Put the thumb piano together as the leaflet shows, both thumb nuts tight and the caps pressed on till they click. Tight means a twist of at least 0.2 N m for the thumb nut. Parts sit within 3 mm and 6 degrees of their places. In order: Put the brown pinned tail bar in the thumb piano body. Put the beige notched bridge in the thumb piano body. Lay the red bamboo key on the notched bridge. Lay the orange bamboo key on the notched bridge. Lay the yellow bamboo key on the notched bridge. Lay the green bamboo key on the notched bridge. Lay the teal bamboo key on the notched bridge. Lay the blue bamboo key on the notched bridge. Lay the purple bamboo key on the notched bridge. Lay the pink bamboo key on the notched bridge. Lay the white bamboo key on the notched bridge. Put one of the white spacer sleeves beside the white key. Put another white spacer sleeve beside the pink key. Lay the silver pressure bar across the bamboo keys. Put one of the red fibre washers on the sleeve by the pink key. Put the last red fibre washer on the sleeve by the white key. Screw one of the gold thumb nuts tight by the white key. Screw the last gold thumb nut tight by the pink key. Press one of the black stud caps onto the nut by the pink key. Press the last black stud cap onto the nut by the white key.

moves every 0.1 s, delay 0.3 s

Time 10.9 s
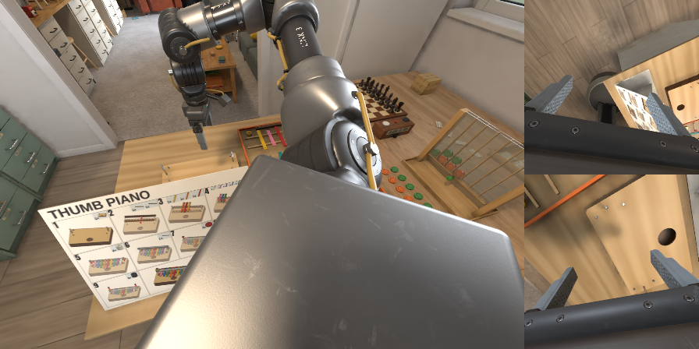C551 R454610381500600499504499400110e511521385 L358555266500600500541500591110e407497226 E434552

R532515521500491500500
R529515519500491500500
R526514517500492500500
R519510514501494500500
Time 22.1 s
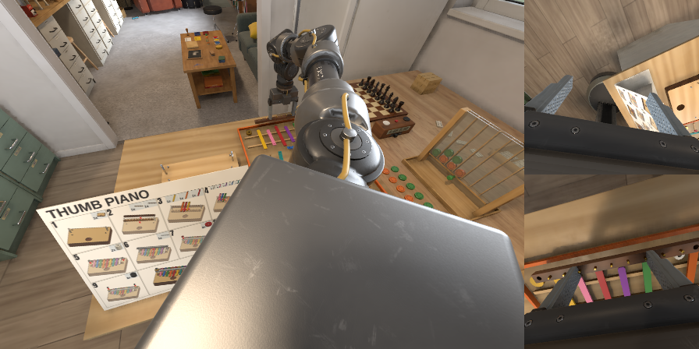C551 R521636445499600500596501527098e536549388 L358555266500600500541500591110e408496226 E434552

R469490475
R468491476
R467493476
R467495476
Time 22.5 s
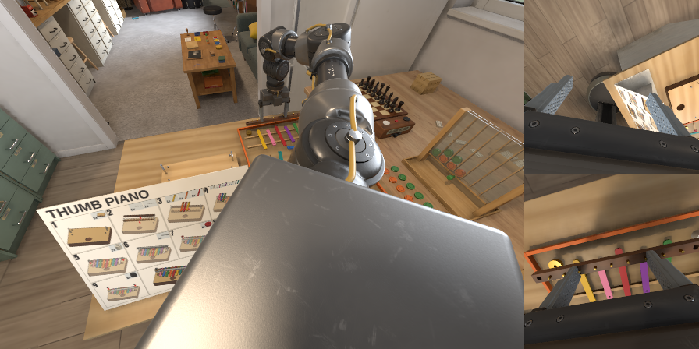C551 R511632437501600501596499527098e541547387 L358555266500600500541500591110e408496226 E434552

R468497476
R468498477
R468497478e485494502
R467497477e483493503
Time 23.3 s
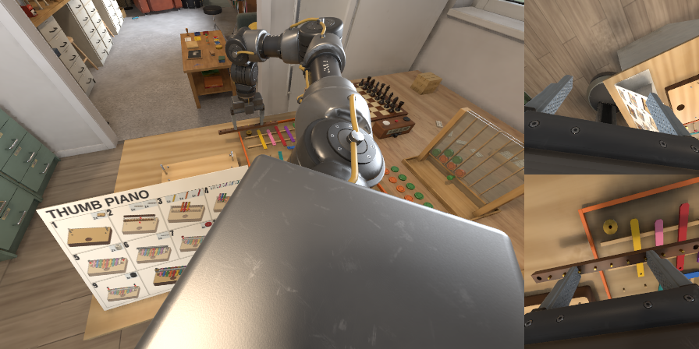C551 R484628417500600500596500527098e534544388 L358555266500600500541500591110e407496226 E434552

R468498475e475490500
R468498475
R469499474
R469499474
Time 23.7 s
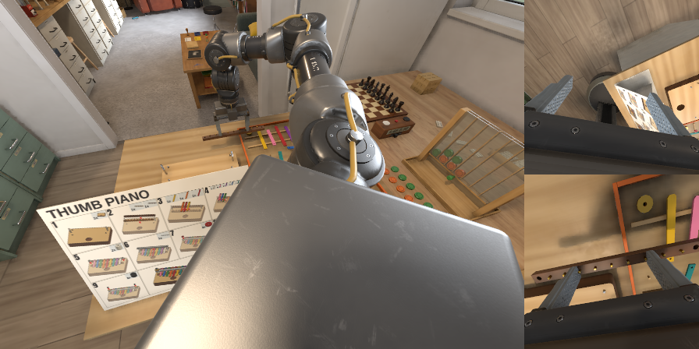C551 R470628407501600500596499527098e524542389 L358555266500600500541500591110e407497226 E434552

R471500473
R472499471e474491496
R474499469e472488494
R476499471
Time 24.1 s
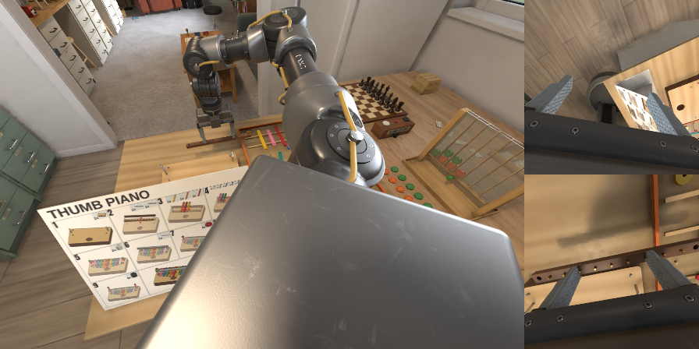C551 R456628396501600500596499527098e513540388 L358555266500600500541500591110e407497226 E434552

R480500474500501500500
R485500481
R491501487
R495500493
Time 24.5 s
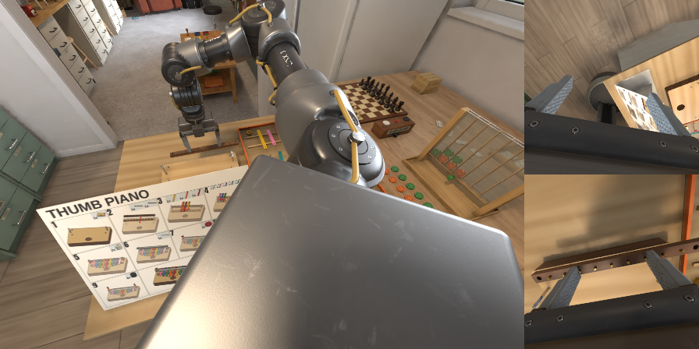C551 R445627384501600500596499527098e502536386 L358555266500600500541500591110e408496227 E434552

hold
R500499500
hold
hold
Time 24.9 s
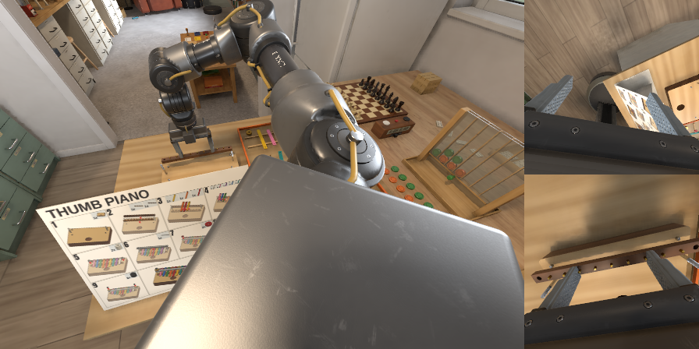C551 R441627378501600500597499526098e497537385 L358555266500600500541500591110e408496226 E434552

hold
R500504500
R500508501
R500510501
R499509500500499501500
R499508500
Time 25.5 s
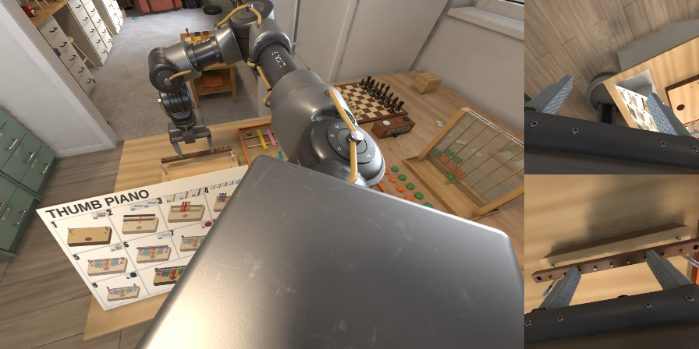C551 R441628378500600500597500526098e496537385 L358555266500600500541500591110e408496227 E434552

R500506500
hold
hold
hold
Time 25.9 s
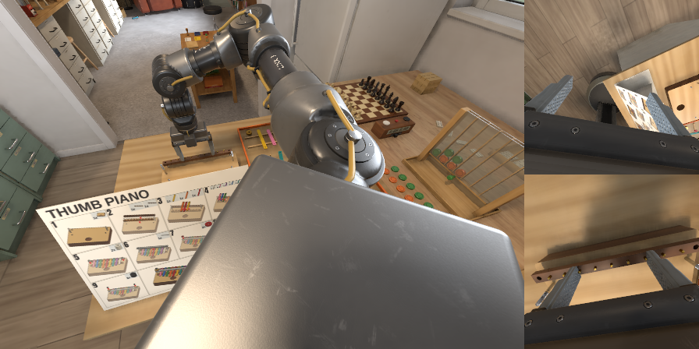C551 R440632378500600500596500527098e496539385 L358555266500600500541500591110e408496226 E434552

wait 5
R501500500
R501501499
R501502499
R500503499
R500503499
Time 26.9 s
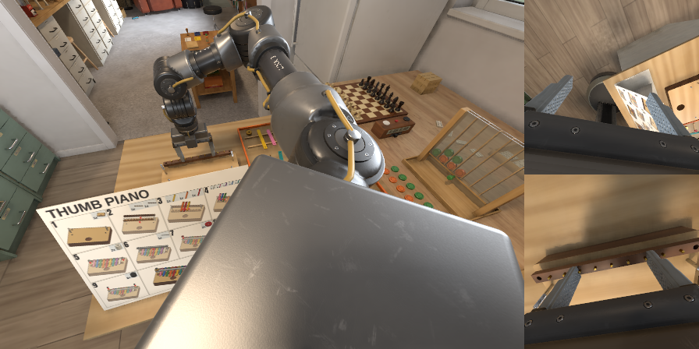C551 R441633379500600500596500527098e496539385 L358555266500600500541500591110e408496226 E434552

R500502499
R500502500
R501502500
R501502500
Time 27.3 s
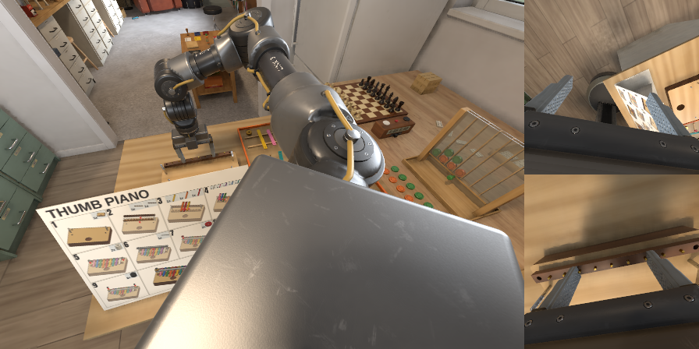C551 R441634378500600500596500527098e496540385 L358555266500600500541500591110e408496226 E434552

R500501500
hold
hold
hold
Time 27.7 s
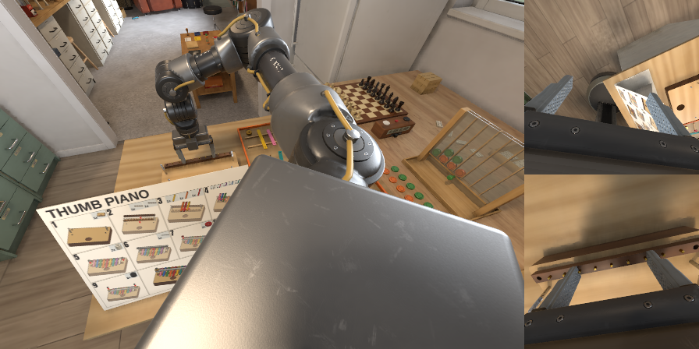C551 R441635378500600500596500527098e496541385 L358555266500600500541500591110e408496227 E434552

R500501499
hold
hold
R500500500
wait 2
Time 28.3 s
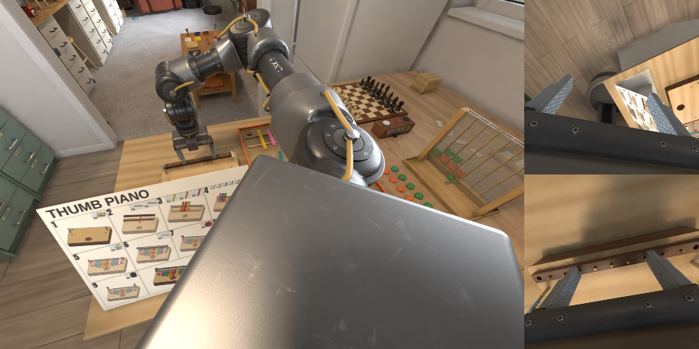C551 R441635378500600500596500527098e496541385 L358555266500600500541500591110e408496226 E434552

hold
R500500500500500500514
hold
hold
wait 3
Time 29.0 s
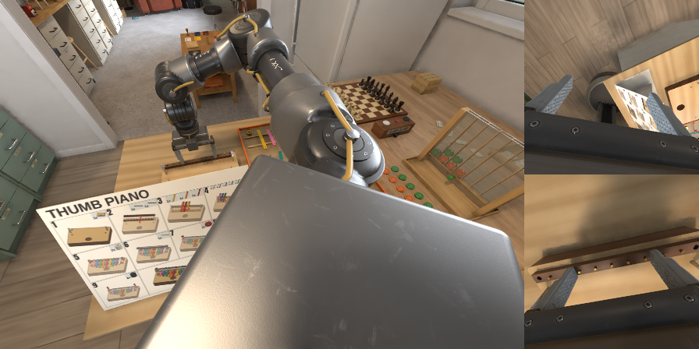C551 R441635378500600500596500527109e496541385 L358555266500600500541500591110e408496226 E434552

R501494500
R501488500
R503482499500501500500
R506479498
R511479499
R515482499e515488502
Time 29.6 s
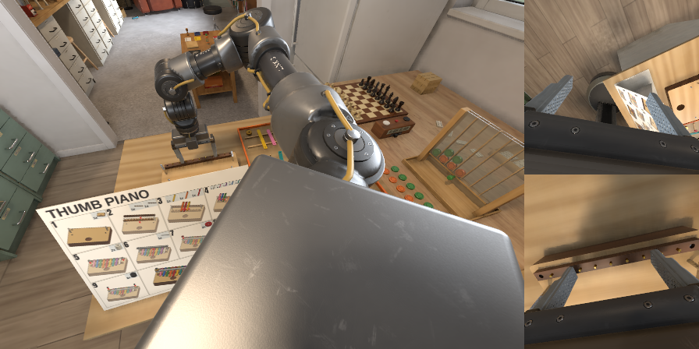C551 R441634378500600500596500527110e496540385 L358555266500600500541500591110e408496226 E434552

R516485499
R515487499
R512490499e511491501
R508493500e507490500
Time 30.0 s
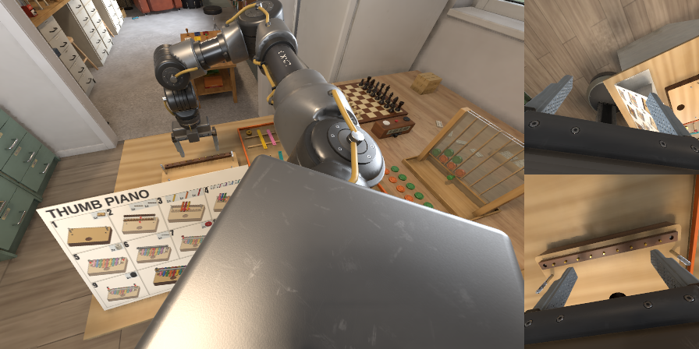C551 R445625378500600500597500526110e502536386 L358555266500600500541500591110e408496226 E434552

R504497500500499500500
hold
hold
hold
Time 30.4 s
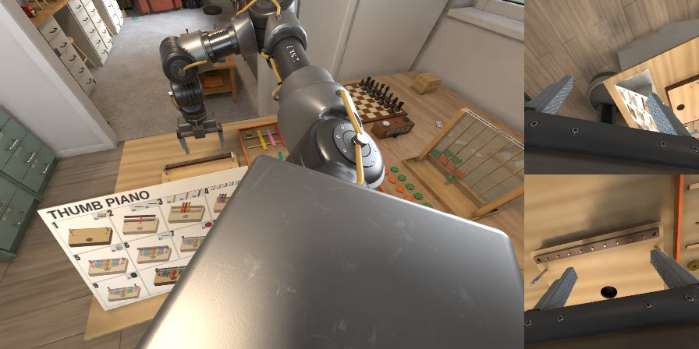C551 R450621378500600500597500526110e507533387 L358555266500600500541500591110e407497226 E434552

L500499500
L500496499
Re497495500 L500492499e501492500
R500500500e496492500 L500488500e500487499
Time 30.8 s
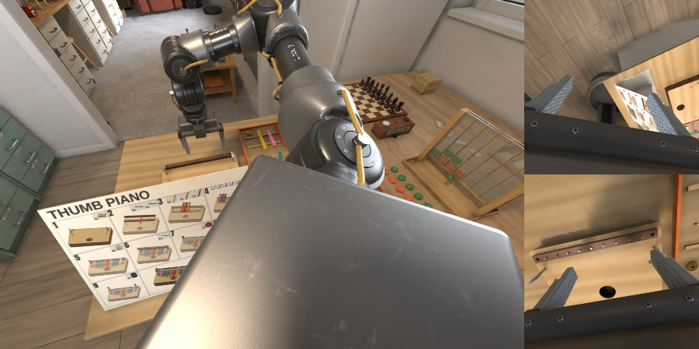C551 R450621378500600500596500527110e507532387 L358555266500600500541500591110e407497226 E434552

Re495490501 L500485500e499483499
Re496491501 L500483500e499482500
Re495490501 L500480500e499481500
Re495490500 L500479500e500480500
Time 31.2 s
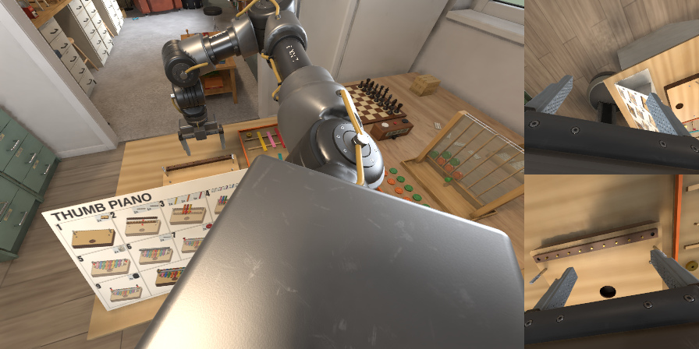C551 R450624378500600500596500527110e506534387 L358555266500600500541500591110e408497226 E434552

R500500500500500500500e495490500 L500480500e500480500
Re496491500 L500482499e500481500
Re496491500 L500483499e500483500
Re497493500 L500486500e500486500
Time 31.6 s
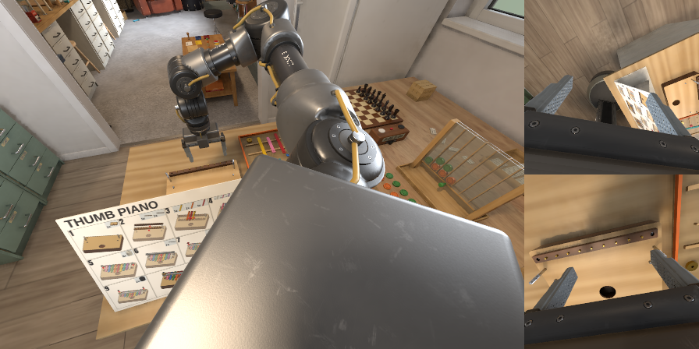C551 R450633378500600500596500527110e505538387 L358555266500600500541500591110e408497226 E434552

Re498494500 L500489500e500489500
R500499500 L500493500e500493500
hold
hold
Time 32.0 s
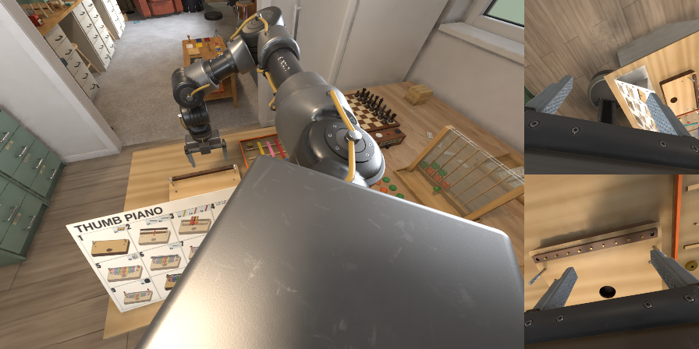C551 R450640378500600500596500527110e503541387 L358555266500600500541500591110e408497226 E434552

R502500500500500500496
R510500501
R521501502500500500490
R534502504
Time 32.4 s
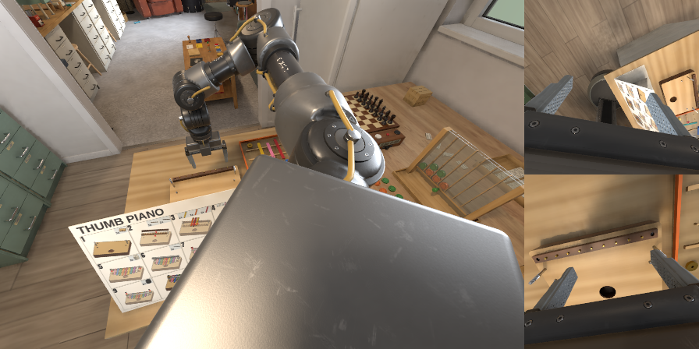C551 R450641378500600500596500527110e502541387 L357555266500600500541500591110e407496226 E434552

R541502506500500500493
R544503506
R545503506500499500494
R546503506
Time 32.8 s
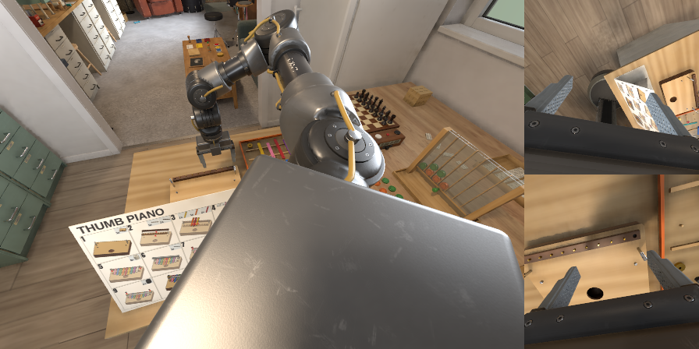C551 R461642379500600500596500527094e511542388 L358555266500600500541500591110e408496226 E434552

R546504507500499500494
R546504507
R546504506500500500495
R545504505500500500500
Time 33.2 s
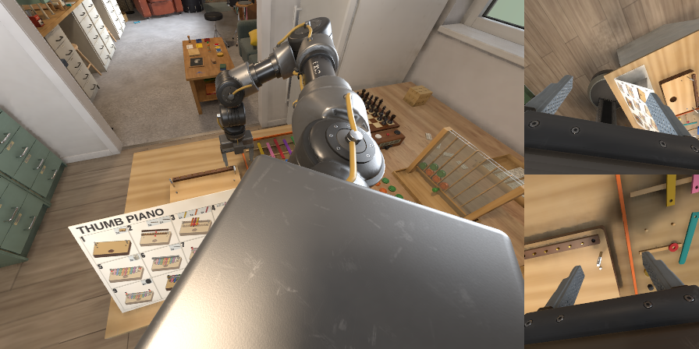C551 R477643381500600500596500528087e531545388 L357555266500600500541500591110e408496226 E434552

R544504504500499499495
R544504502
R545503501500500500496e542504481
R546501500500500500500e543501477
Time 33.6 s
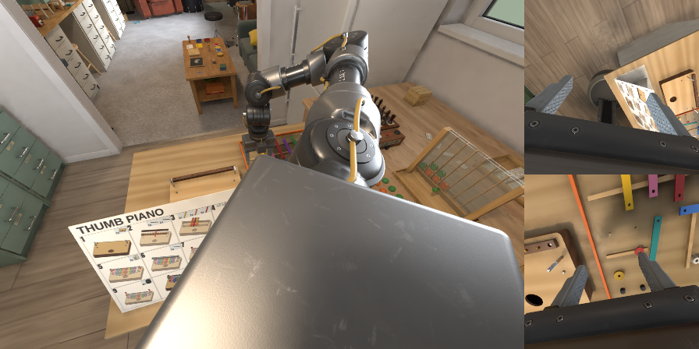C551 R499645384500600500596500528071e552550384 L357555266500600500541500591110e407496226 E434552

R546500500500499500497e540499476
R545501499
R547502500500500499496
R545502500
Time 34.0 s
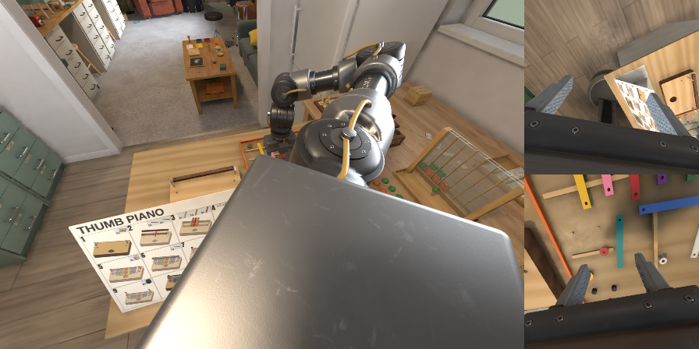C551 R518646385500600500596500529064e570552376 L357555266500600500541500591110e407497226 E434552

R545502501500499500496
R545502501e530500470
R546502500500500500496e527500470
R545502500500500500500e523498473
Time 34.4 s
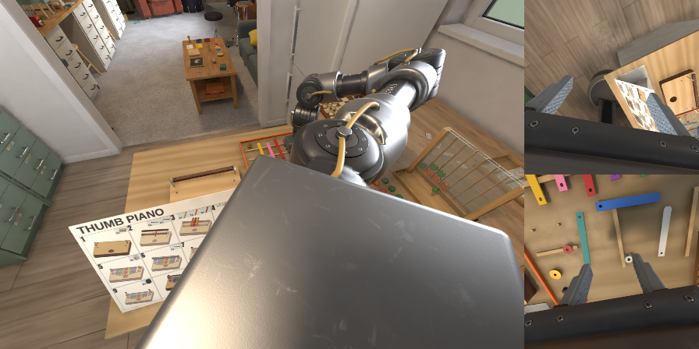C551 R534647385500600500595500530060e585552365 L357555266500600500541500591110e407496226 E434552

R544502500501499500496e520496474
R544501500e518496476
R544500500500500499497e516495476
R541501501500500500500
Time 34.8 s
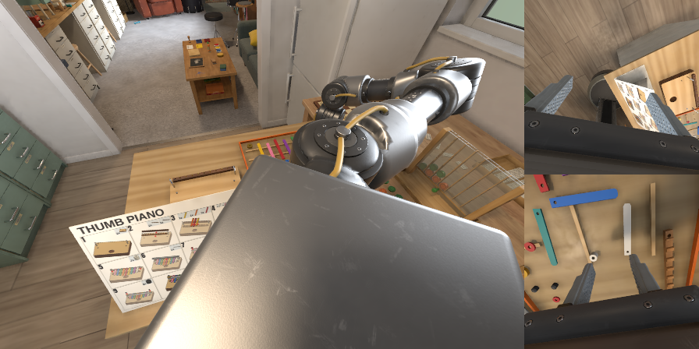C551 R556648385500600500595500531048e596551353 L357555266500600500541500591110e407496226 E434552

R537501501
R529501501
R520501500
R510500500
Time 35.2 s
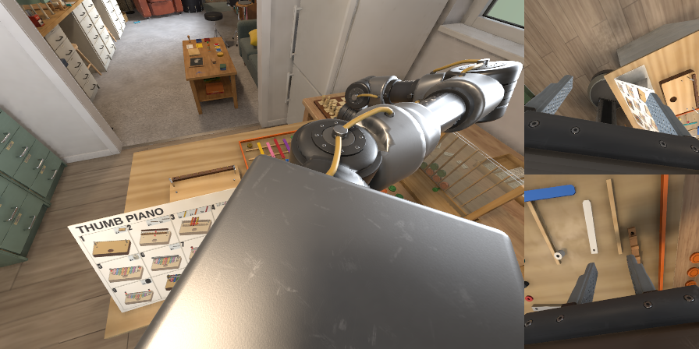C551 R574647386500600500595500531045e603549343 L357554266500600500541500591110e408496226 E434552

R503500500500500499503
hold
hold
R500499500500500500496
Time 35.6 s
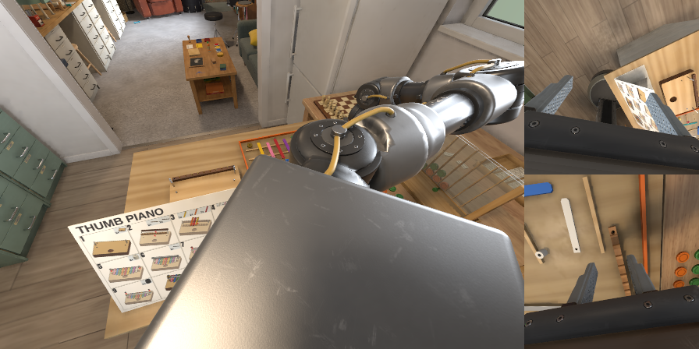C551 R581648386500600500595500531045e605547339 L357555266500600500541500591110e408496226 E434552

hold
hold
R500500499
hold
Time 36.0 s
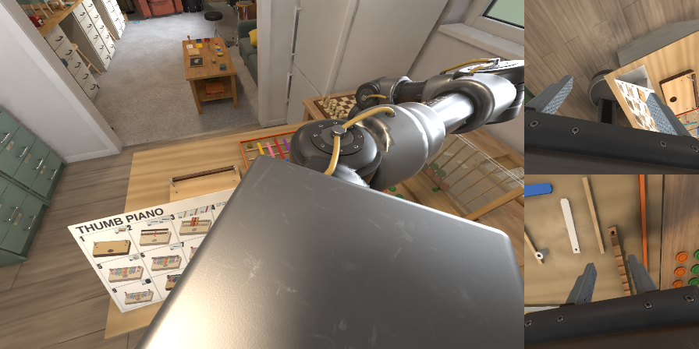C551 R581648386500600500595500532046e605547340 L357555266500600500541500591110e408496226 E434552

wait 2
R502502496500500500503
R504506491500499500496
R507509486
R509511482501499500492e508508483
R510513481e509510481
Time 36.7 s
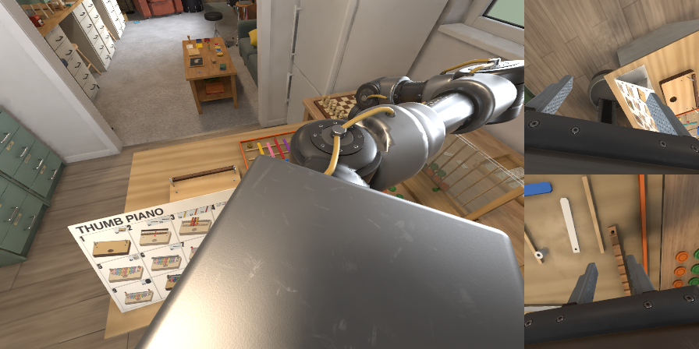C551 R581648385500600500595500531044e605547339 L357555266500600500541500591110e408496226 E434552

R509513481
R509513481
R510512481500499500496
R510514482
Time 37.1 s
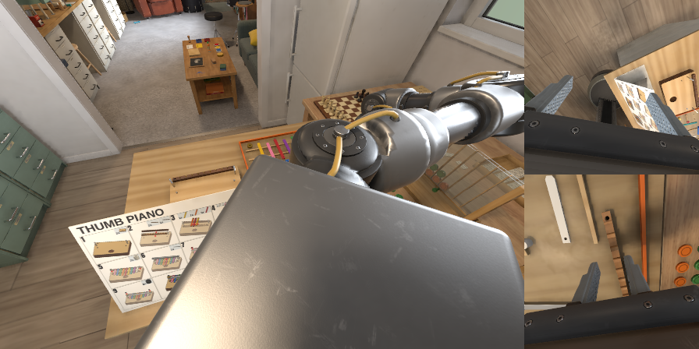C551 R584653379500600501594499533037e608550333 L357555266500600500541500591110e407496226 E434552

R509516483
R506517489
R502518494
R500515498 L500500500
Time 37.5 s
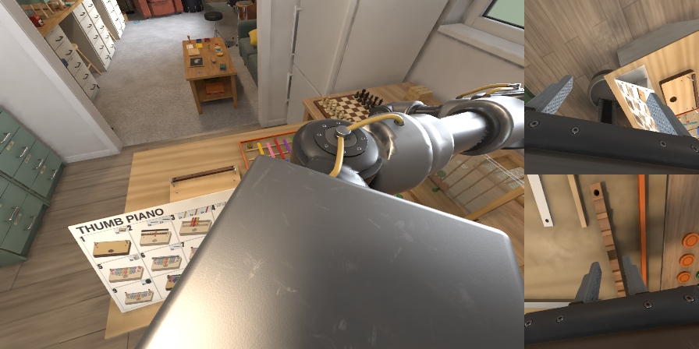C551 R589659371500600500594500534033e611553327 L357555266500600500541500591110e408496226 E434552

R500510500
R500504500
R500501499
hold
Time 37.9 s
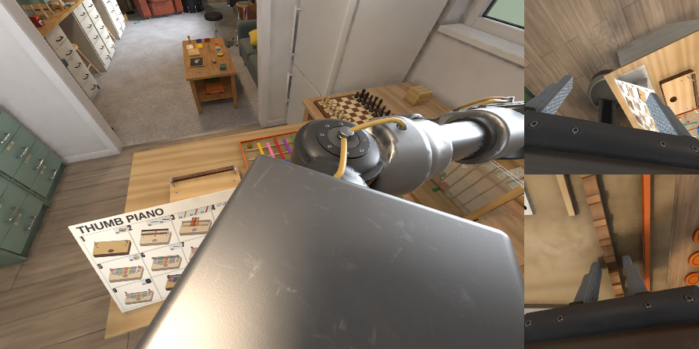C551 R590666368500600500594500534033e611557325 L358555266500600500541500591110e408496226 E434552

hold
hold
hold
hold
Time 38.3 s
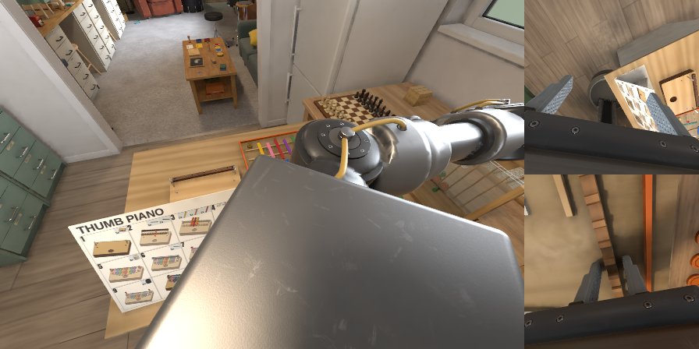C551 R590667368500600501594500533033e611558325 L358555266500600500541500591110e408496226 E434552

R501500500
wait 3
R499499500500500500485e500503498
R498499500
hold
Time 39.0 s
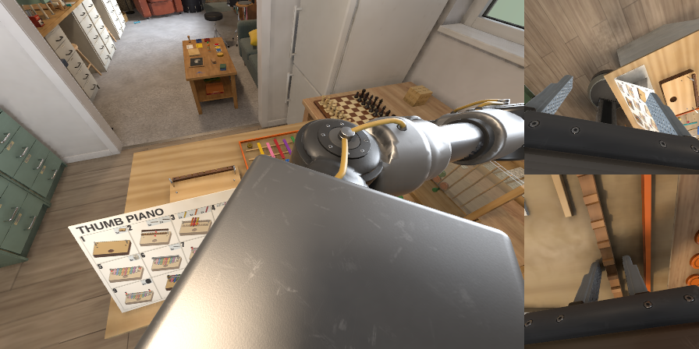C551 R590667368500600501594500533033e611558325 L358555266500600500541500591110e408496226 E434552

R500500499
hold
hold
hold
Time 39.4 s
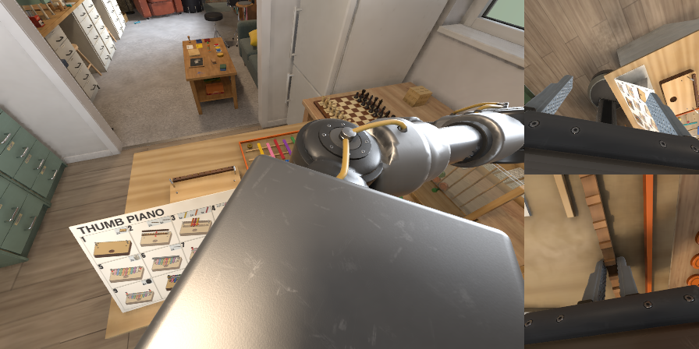C551 R590668368500600501594500533018e611559325 L358555266500600500541500591110e407497226 E434552

hold
R500500500500500500482
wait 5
R500490500
R498479500
R492470501500497500500
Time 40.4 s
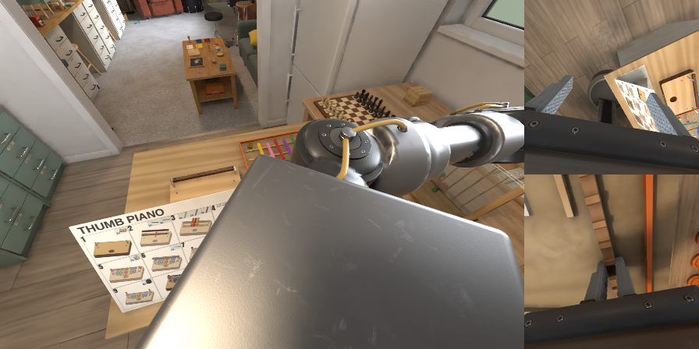C551 R590668368500600501594500533013e611559325 L358555266500600500541500591110e407497226 E434552

R484467503500494500500
R473471505499490501500e497482512
R463481506499486501500e493491519
R458488507500484500500e490496526
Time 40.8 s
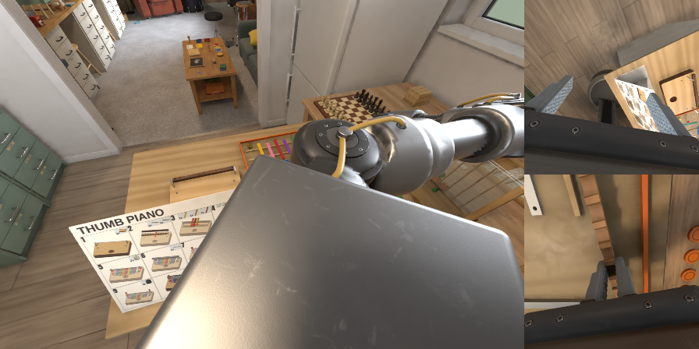C551 R588660368500600501594499535013e611554325 L358555266500600500541500591110e407497226 E434552

R457491507500484500500e487497529
R456492506500484500500e484499532
R455493506500483500500e481500534
R454493506500483500500e478501536
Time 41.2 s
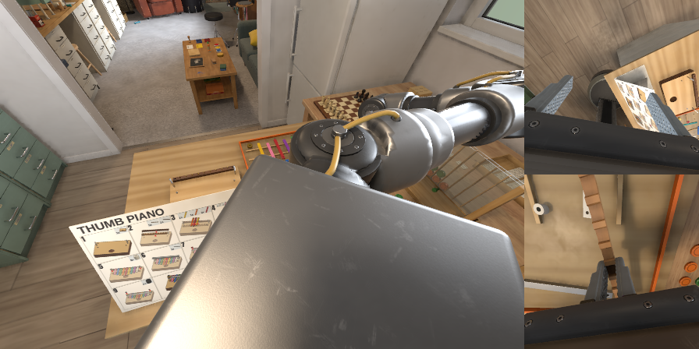C551 R575651370500600501586500551013e609548332 L358555266500600500541500591110e407496226 E434552

R453494506500483500500e476502536
R453495505499483500500e473503538
R453495506500484501500e470503536
R455494506500484500500e469503534
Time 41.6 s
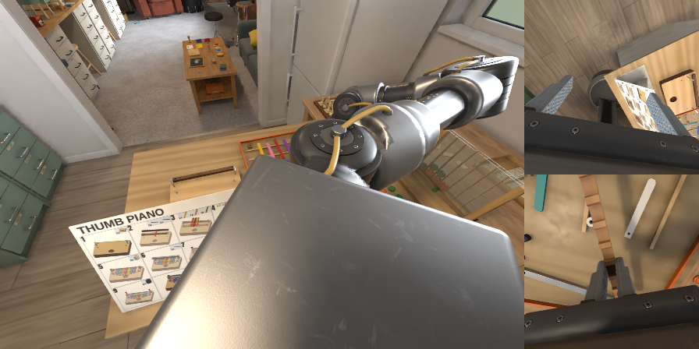C551 R558648373500600501573500568013e601548346 L358555266500600500541500591110e407496226 E434552

R456493506500484500500e466503533
R455493505500483500500e464502532
R456494503500484500500e463502529
R456495499500485500500e461502528
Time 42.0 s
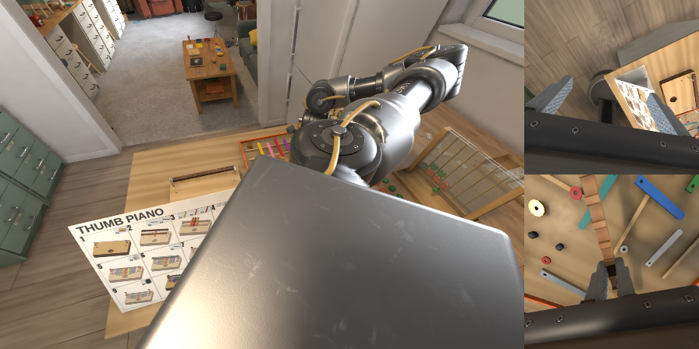C551 R537645375500600500552500585013e589548361 L358555266500600500541500591110e408496226 E434552

R456497496500486500500
R455499493500486500500
R454498493500486501500
R455498493500486500500
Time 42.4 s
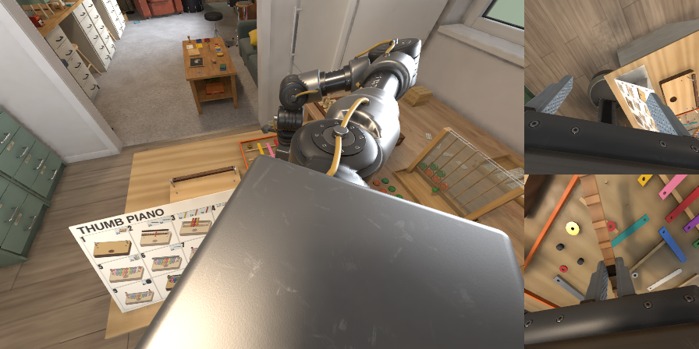C551 R518643377500600500531500595013e573550374 L358555266500600500541500591110e407496226 E434552

R457498494500487500500
R457498493500487500500
R456497492500486500500
R456498491500486500500e451498509
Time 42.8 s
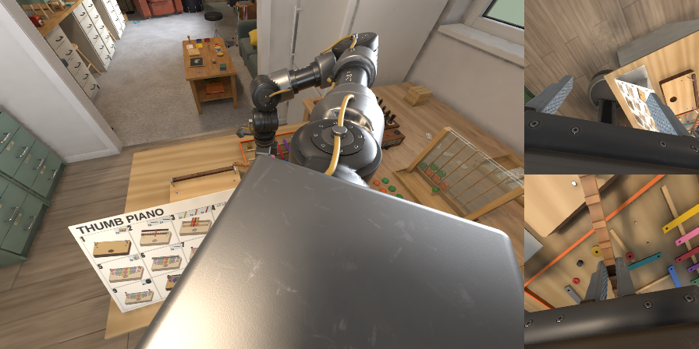C551 R499642374500600500511500599013e554550383 L358555266500600500541500591110e407496226 E434552

R456499492500487501500
R456499491500488501500
R456500490500489500500
R455503490501492500500
